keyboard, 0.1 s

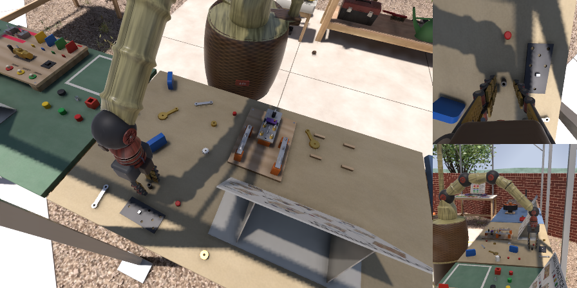R -190 625 261, 0 100 0, -39 0 -92, 39. Base. Camera 1501, 3 83 55, 100 -4 0

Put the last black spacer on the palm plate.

> d1 f1 x11
